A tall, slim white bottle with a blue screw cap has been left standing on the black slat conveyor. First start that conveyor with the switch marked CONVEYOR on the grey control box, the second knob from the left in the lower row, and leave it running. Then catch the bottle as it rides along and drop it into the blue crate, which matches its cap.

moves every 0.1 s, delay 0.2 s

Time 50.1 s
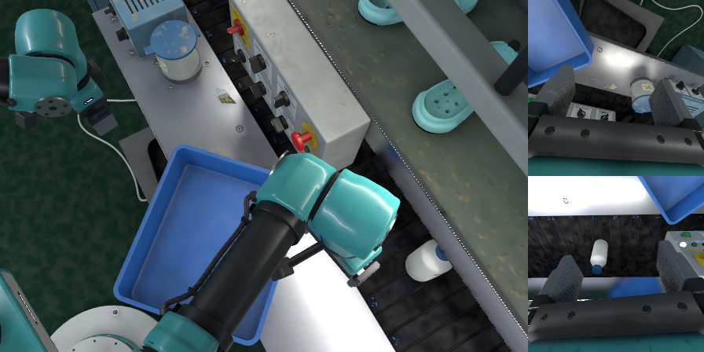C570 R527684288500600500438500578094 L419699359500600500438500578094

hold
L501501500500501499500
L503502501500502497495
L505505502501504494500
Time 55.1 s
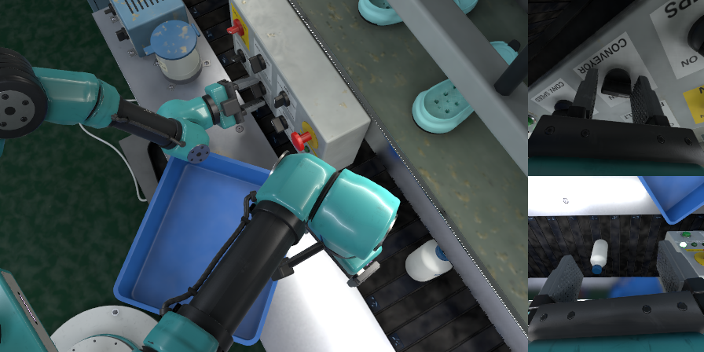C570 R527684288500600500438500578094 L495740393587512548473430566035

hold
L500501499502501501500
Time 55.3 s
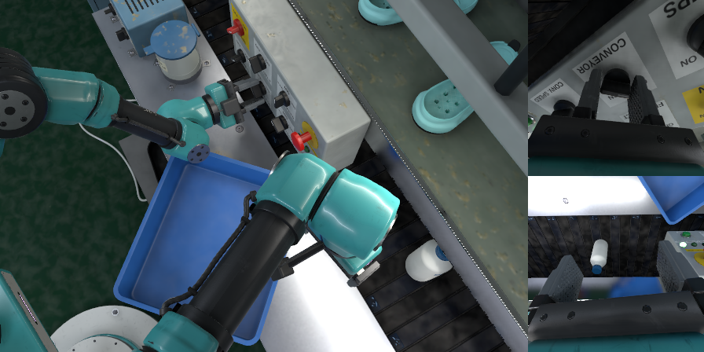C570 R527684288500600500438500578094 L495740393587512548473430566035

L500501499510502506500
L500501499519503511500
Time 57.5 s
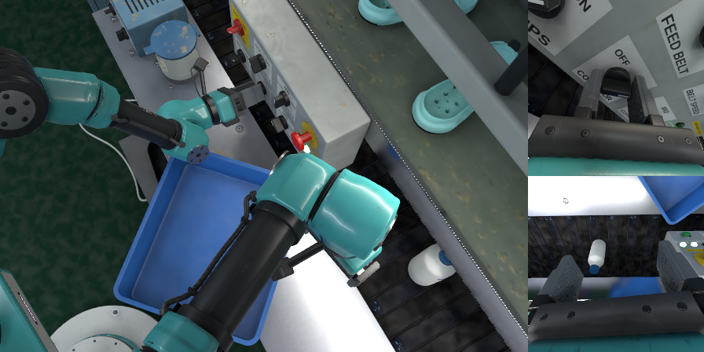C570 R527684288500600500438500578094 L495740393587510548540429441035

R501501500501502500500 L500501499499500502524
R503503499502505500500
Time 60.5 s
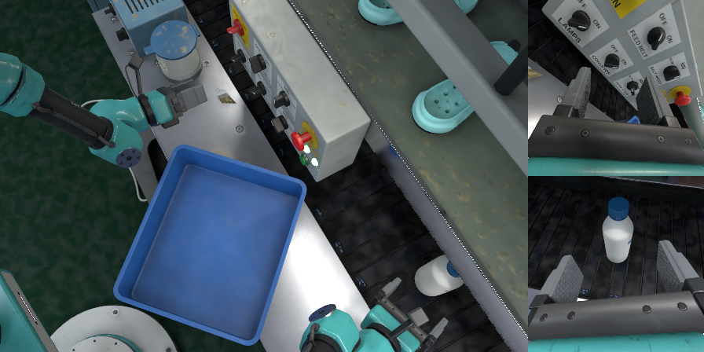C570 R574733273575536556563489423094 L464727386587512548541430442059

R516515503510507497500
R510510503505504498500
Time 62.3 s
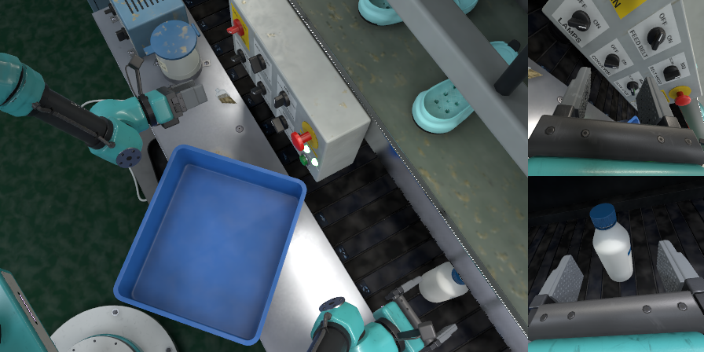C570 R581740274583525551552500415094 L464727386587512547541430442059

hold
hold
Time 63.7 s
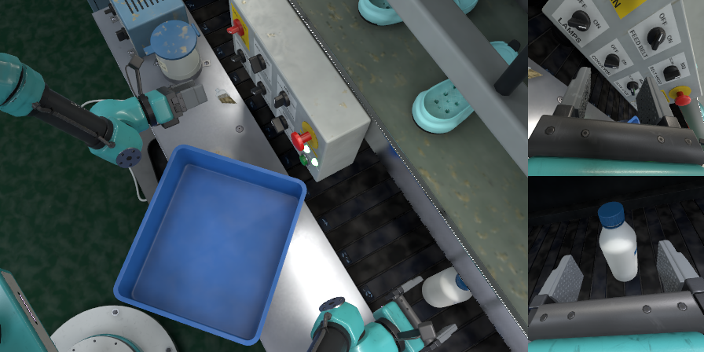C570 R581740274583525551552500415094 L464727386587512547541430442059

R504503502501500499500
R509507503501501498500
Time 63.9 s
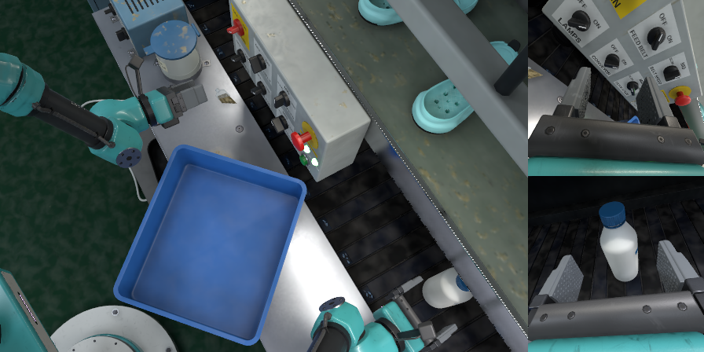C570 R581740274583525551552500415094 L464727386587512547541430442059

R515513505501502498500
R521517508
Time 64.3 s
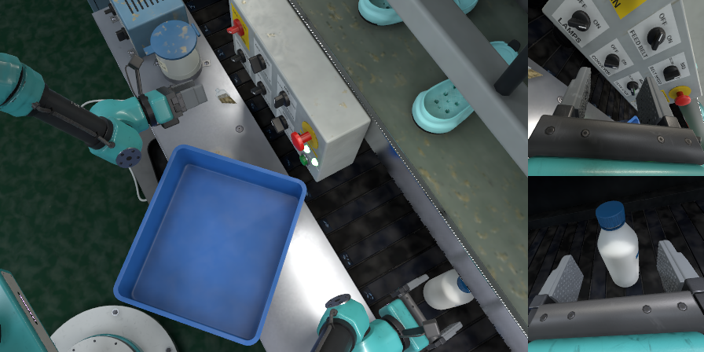C570 R588746276584522549551500414094 L464727386587512548541430442059

R524520511
R521517511
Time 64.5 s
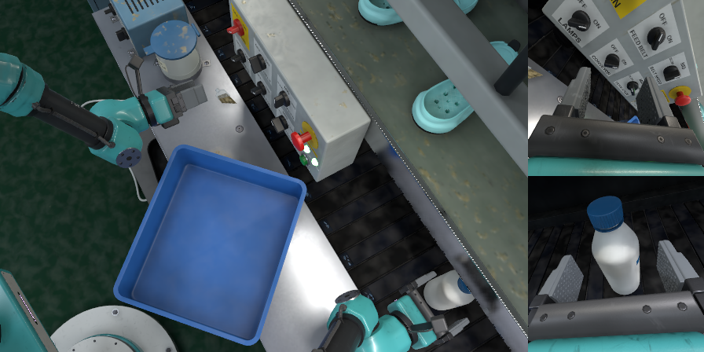C570 R592749278584521549550500414094 L464727386587512548541430442059

R517513510
R514510508
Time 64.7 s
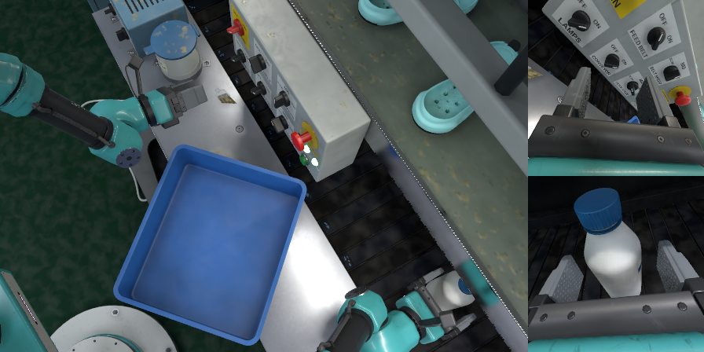C570 R597753281584521549550500414094 L464727386587512548541430442059

R509507505
R505504503
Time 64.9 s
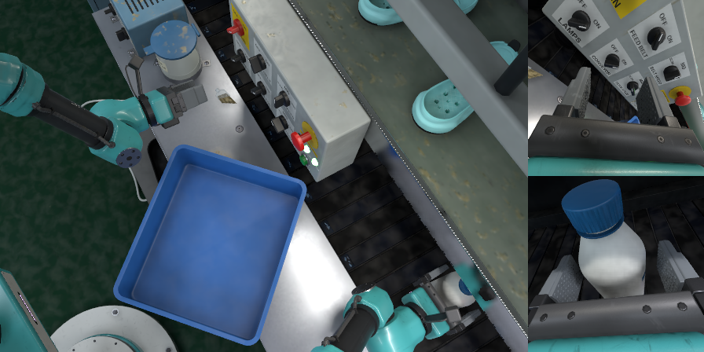C570 R602756283585521549550500413094 L464727386587512548541430442059

R502502502
hold
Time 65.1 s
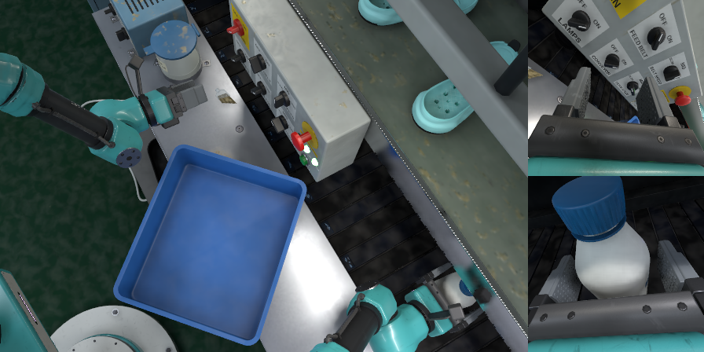C570 R603757284585521549550500413094 L464727386587512548541430442059

hold
R500500500499500500460
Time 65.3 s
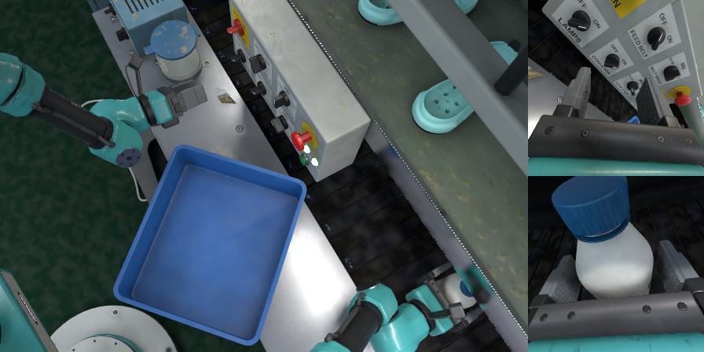C570 R603758284585521549550500413094 L464727386587512547541430442059

R500500500499500500460
R500500500500500500460
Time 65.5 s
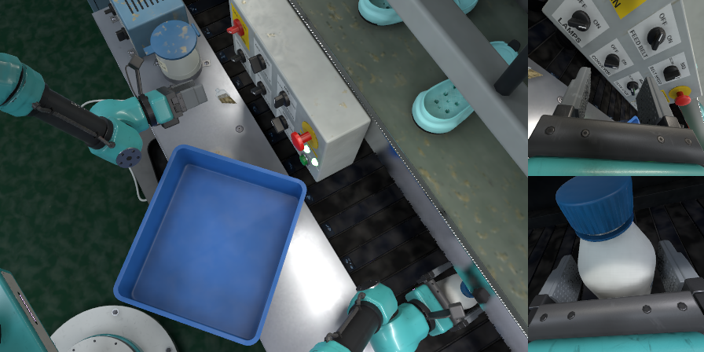C570 R603758284585521549550500413094 L464727386587512547541430442059

R500500500500500500460
R500500500500500500460
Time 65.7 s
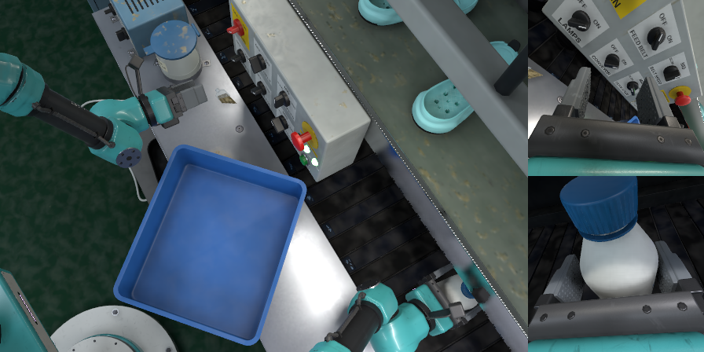C570 R603758284585521549550500413081 L464727386587512547541430442059

R500500500500500500490
R498499500500500500490
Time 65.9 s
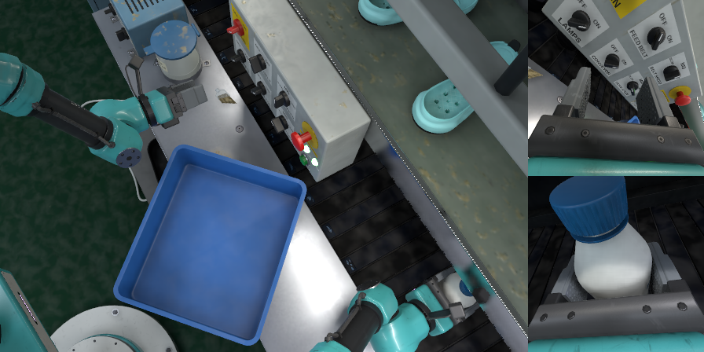C570 R603758284585521549550500413071 L464727386587512547541430442059

R496497500500499500490
R491493500
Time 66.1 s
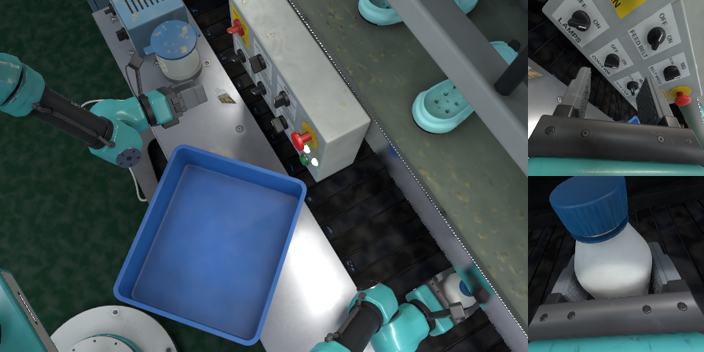C570 R603758284585521549550499413071 L464727386587512547541430442059

R485488500501499500500
R476484501500498500500
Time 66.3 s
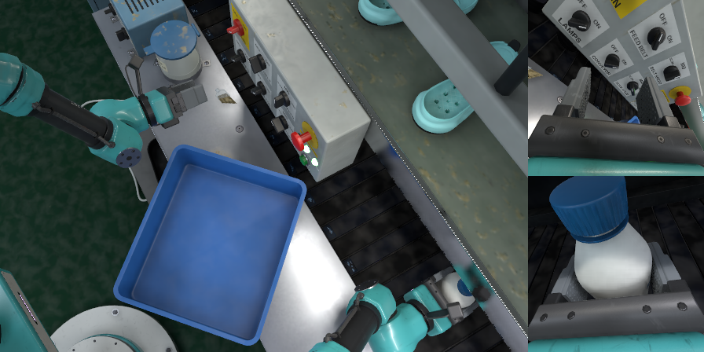C570 R601757284584521550551500414071 L464727386587512547541430442059

R466481501500497500500
R460479503500496500500
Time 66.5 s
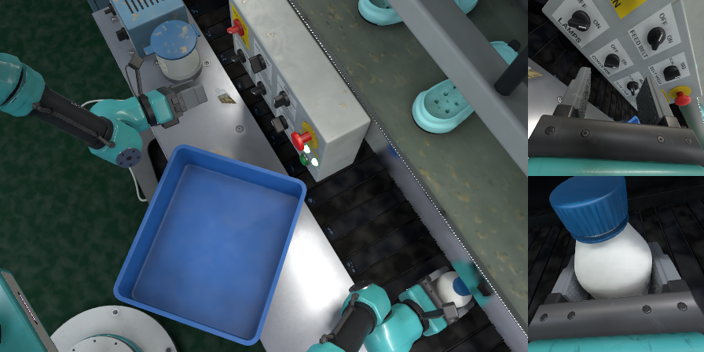C570 R596754284584521551552500415071 L464727386587512547541430442059

R458479506500495500500
R457478507500495499500
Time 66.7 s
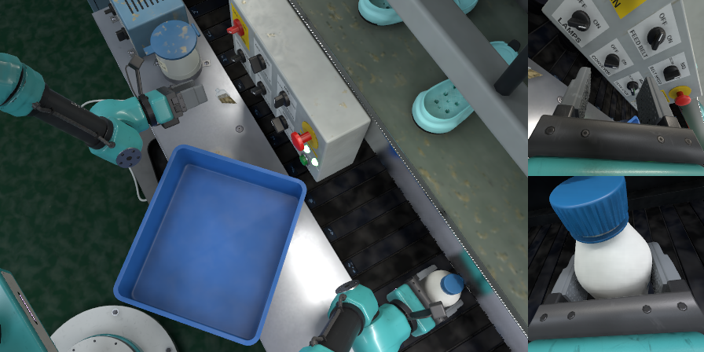C570 R587749285582522553554500416071 L464727386587512547541430442059

R456478508501495499500
R457478510501494500500
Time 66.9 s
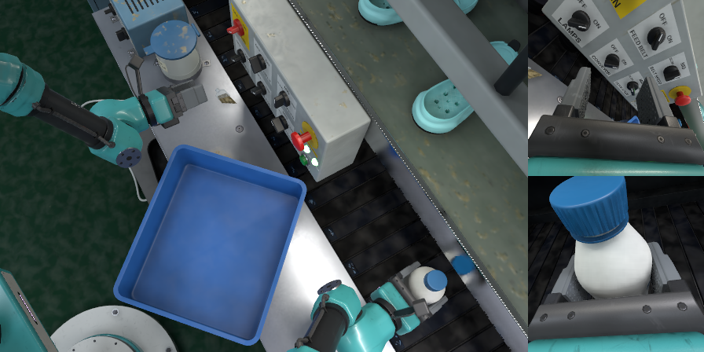C570 R580746286580522555557500418071 L464727386587512547541430442059

R457477513500493500500
R458477514500493500500
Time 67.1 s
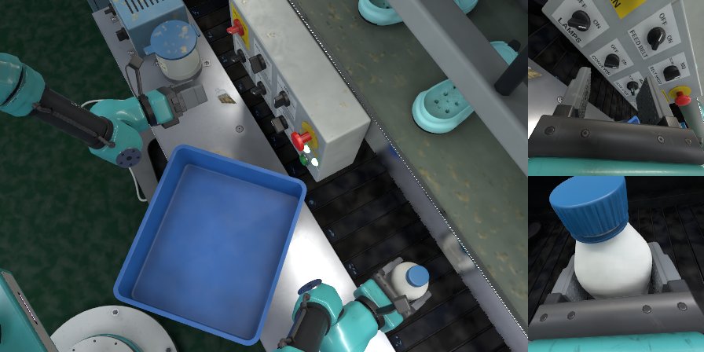C570 R568740288578521559561500421071 L464727386587512547541430442059

R457476516500493500500
R459477517500493500500
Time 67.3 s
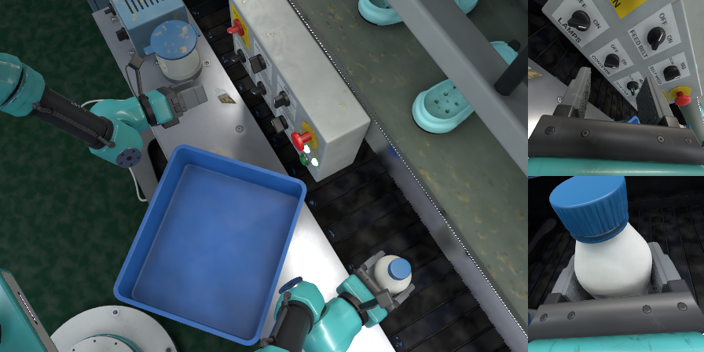C570 R558735291574521563565500424071 L464727386587512547541430442059

R460478517500493499500
R463480516500493499500
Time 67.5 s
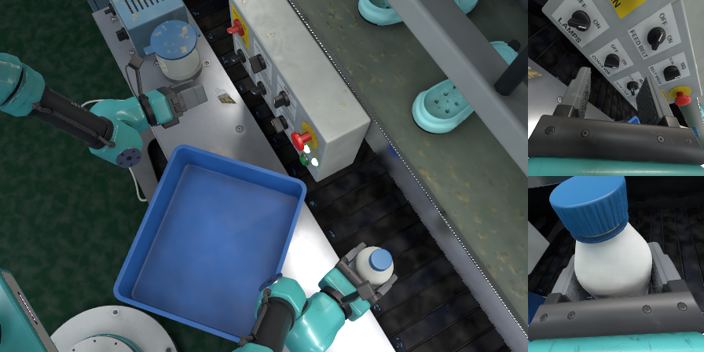C570 R551731294572522566567500426071 L464727386587512547541430442059

R469484514501494500500
R477488511501495500500
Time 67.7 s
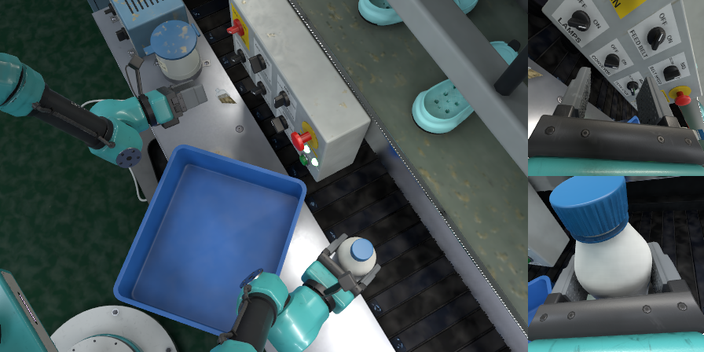C570 R543727297569521569571500430071 L464727386587512547541430442059

R486492507
R493496504
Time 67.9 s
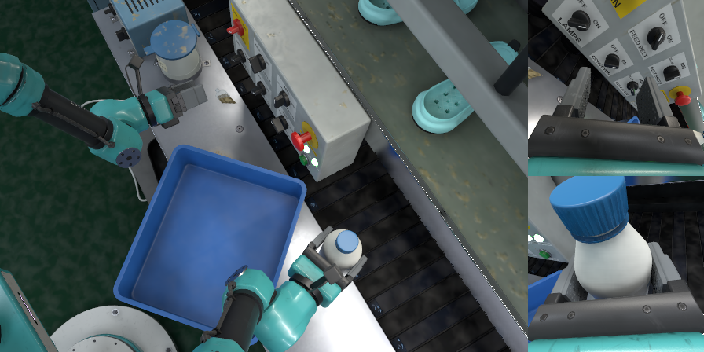C570 R535723300565521573575500433071 L464727386587512547541430442059

R497498502500499500500
R499499500
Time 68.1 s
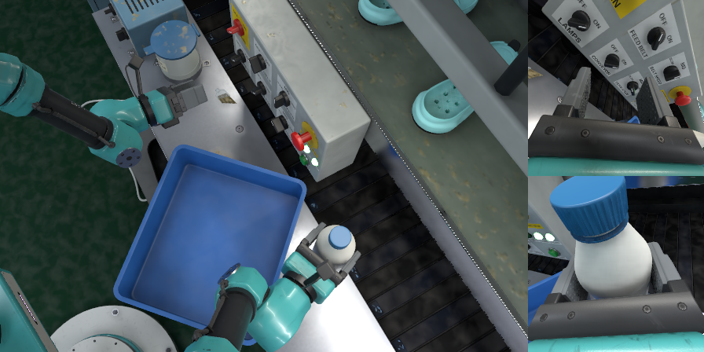C570 R534723301565521573575500434071 L464727386587512547541430442059

hold
hold
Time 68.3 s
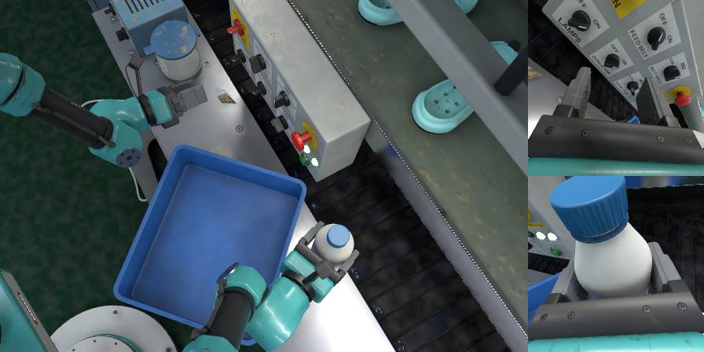C570 R533722301564521574575500434071 L464727386587512547541430442059

hold
hold
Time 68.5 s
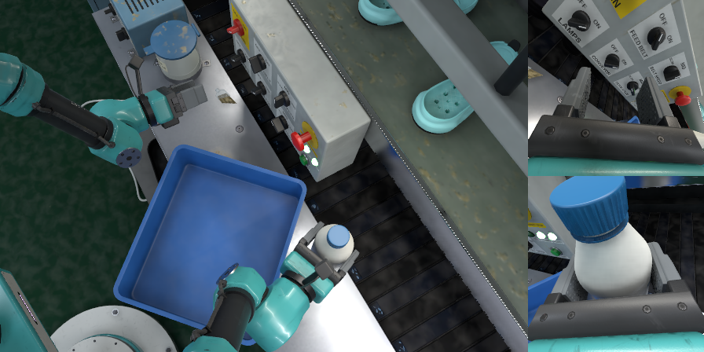C570 R533722301564521574575500434071 L464727386587512547541430442059

hold
hold
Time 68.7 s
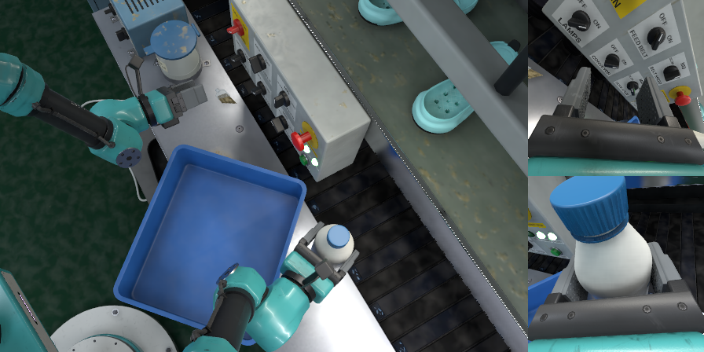C570 R533722301564521574575500434071 L464727386587512547541430442059

hold
hold
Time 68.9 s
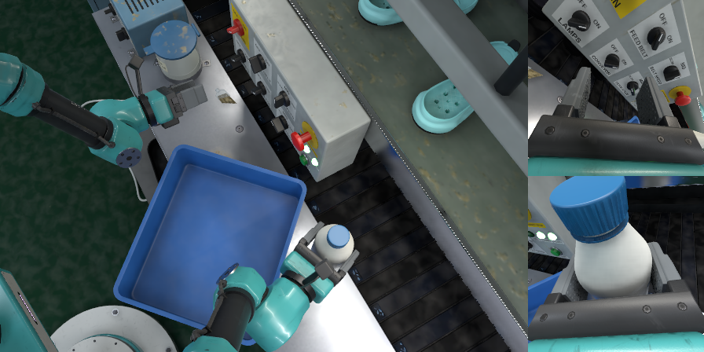C570 R533722301564521574575500434071 L464727386587512547541430442059

hold
hold
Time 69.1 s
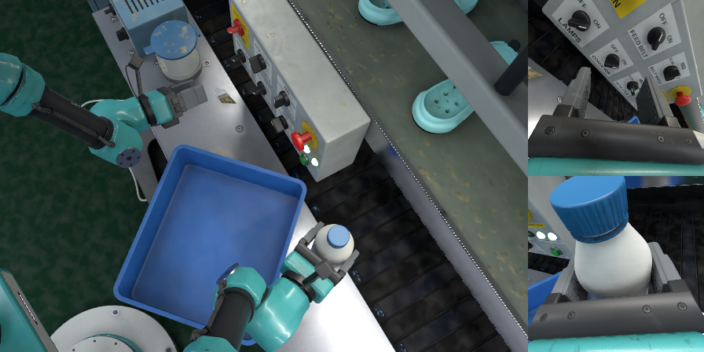C570 R533722301564521574575500434071 L464727386587512547541430442059

hold
hold
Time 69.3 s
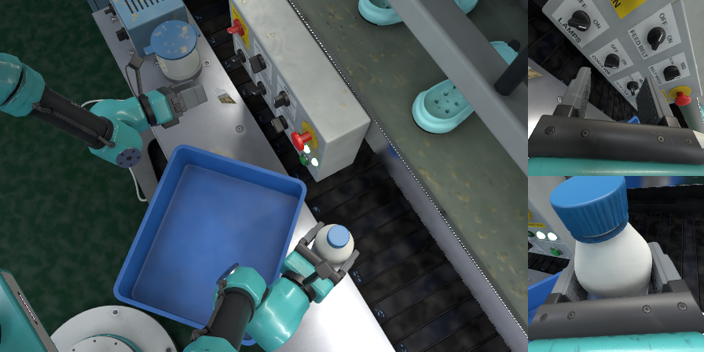C570 R533722301564521574575500434071 L464727386587512547541430442059

hold
hold
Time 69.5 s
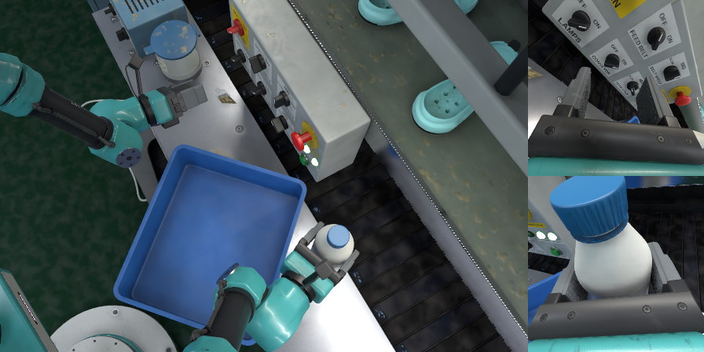C570 R533722301564521574575500434071 L464727386587512547541430442059

hold
hold
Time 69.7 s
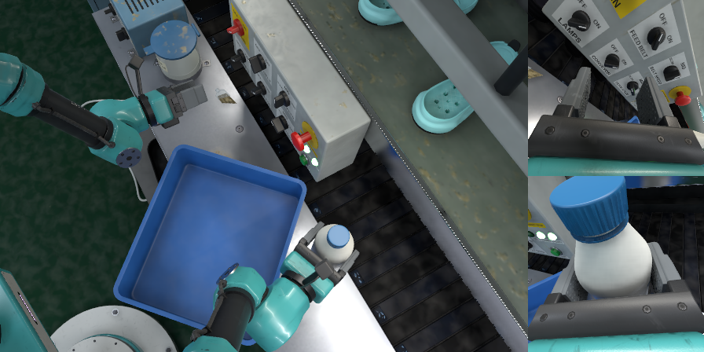C570 R533722301564521574575500434071 L464727386587512547541430442059

hold
hold
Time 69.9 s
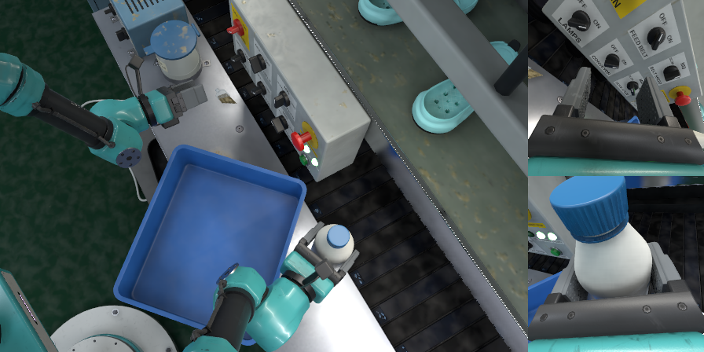C570 R533722301564521574575500434071 L464727386587512547541430442059

hold
hold
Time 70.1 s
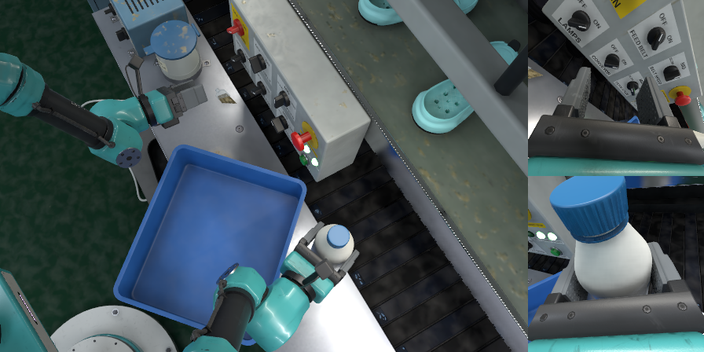C570 R533722301564521574575500434071 L464727386587512547541430442059

hold
hold
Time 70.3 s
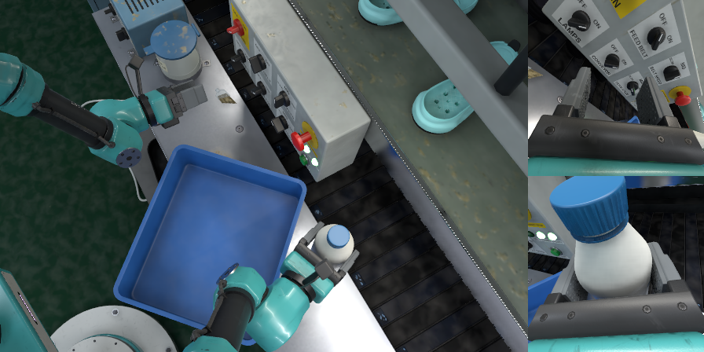C570 R533722301564521574575500434071 L464727386587512547541430442059

hold
hold
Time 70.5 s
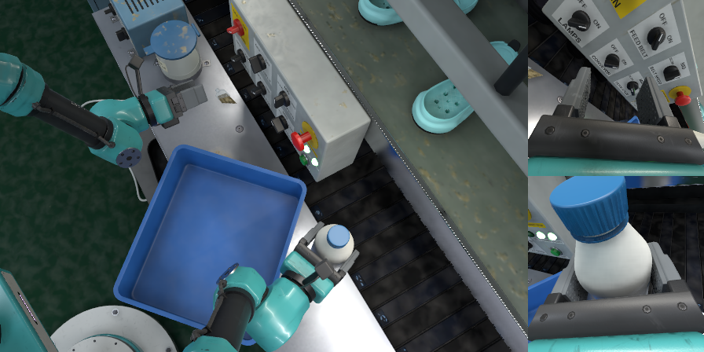C570 R533722301564521574575500434071 L464727386587512547541430442059

hold
hold
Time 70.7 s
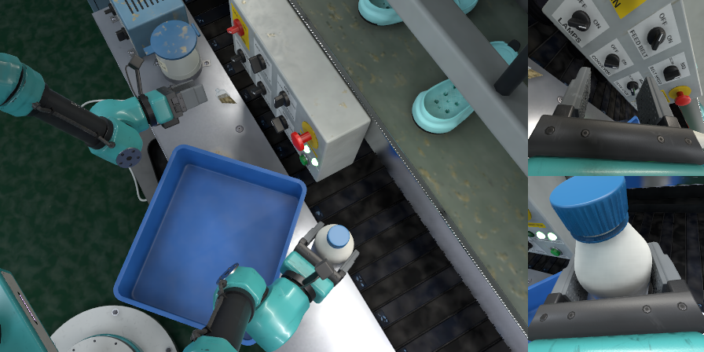C570 R533722301564521574575500434071 L464727386587512547541430442059

hold
hold
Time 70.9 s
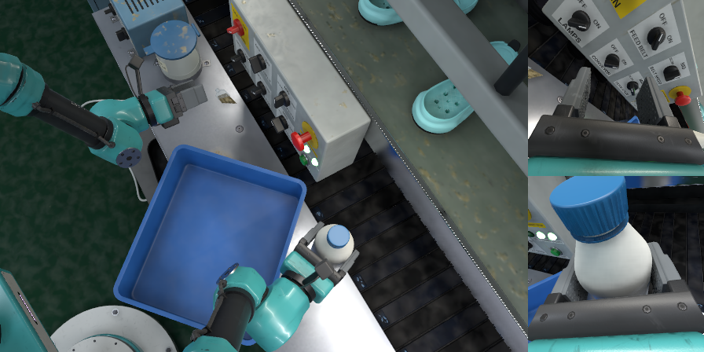C570 R533722301564521574575500434071 L464727386587512547541430442059

hold
hold
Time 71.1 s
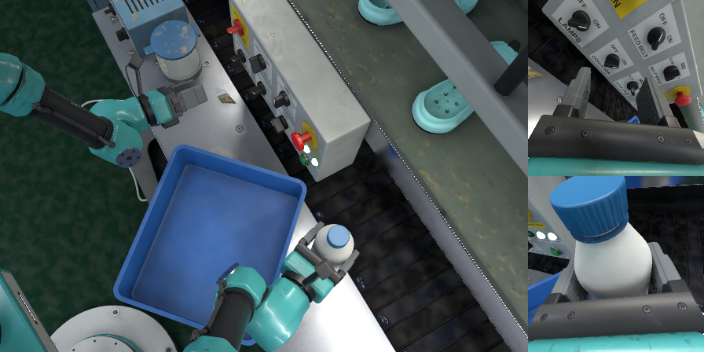C570 R533722301564521574575500434071 L464727386587512547541430442059

hold
hold
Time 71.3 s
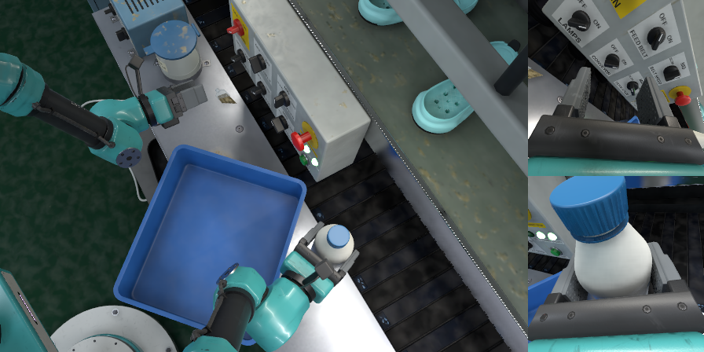C570 R533722301564521574575500434071 L464727386587512547541430442059

hold
hold
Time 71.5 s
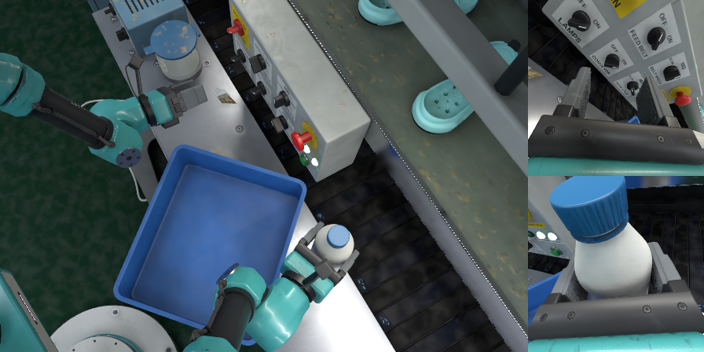C570 R533722301564521574575500434071 L464727386587512547541430442059

hold
hold
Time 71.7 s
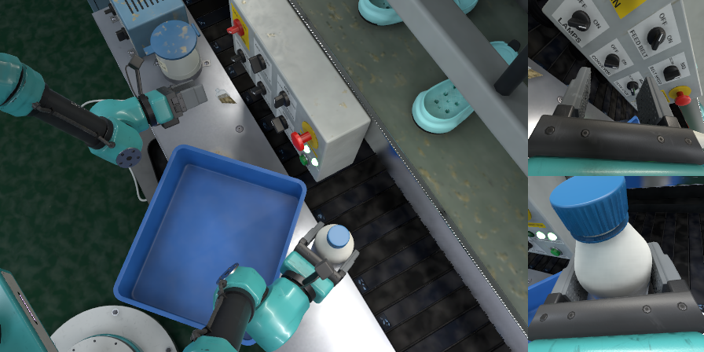C570 R533722301564521574575500434071 L464727386587512547541430442059

hold
hold
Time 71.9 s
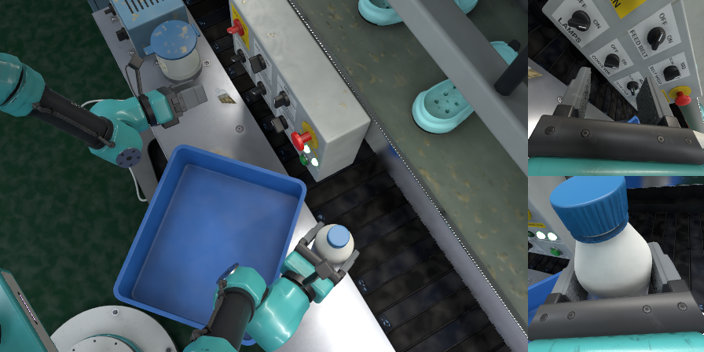C570 R533722301564521574575500434071 L464727386587512547541430442059

hold
hold
